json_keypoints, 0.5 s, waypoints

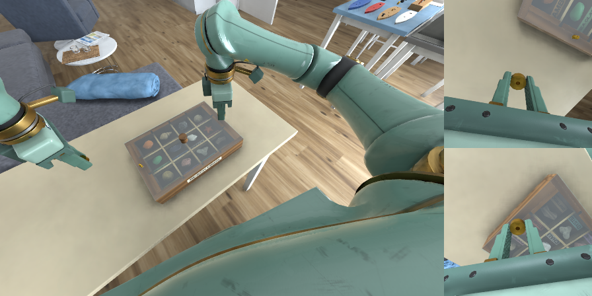R 484 -153 891, 1 0 -100, -95 31 -1, 25. L 459 222 909, 0 1 -100, -90 -43 -1, 25. Base. Camera 184 -27 1230, 46 -20 -86, -40 -92 0
{"right": {"points": [483.0, -152.9, 1010.8, 505.4, -160.6, 891.0, 462.8, -146.4, 890.5]}, "left": {"points": [458.2, 220.1, 1029.4, 438.4, 212.0, 909.2, 478.6, 231.2, 909.6]}, "base": [0.0, 0.0, 0.000]}

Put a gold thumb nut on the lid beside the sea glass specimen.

{"right": {"points": [483.0, -152.7, 1011.9, 493.8, -156.4, 892.0, 474.8, -149.9, 891.8]}, "left": {"points": [419.6, 115.6, 1017.9, 409.7, 114.3, 897.8, 429.8, 117.9, 897.9]}, "base": [-0.1, 0.3, -0.001]}
